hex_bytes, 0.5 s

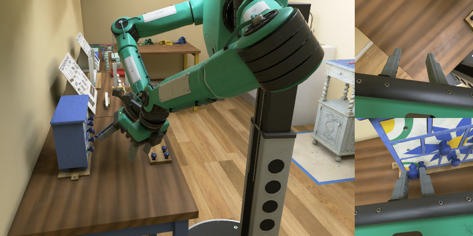R -269 496 1014, -78 60 -16, -19 1 98, 20. L -106 440 789, -31 90 29, 68 0 73, 46. Base. Camera 625, 0 39 92, 100 -1 0

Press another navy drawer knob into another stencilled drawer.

88D7F58CB81E8417F1E81800800800800800800948800800800
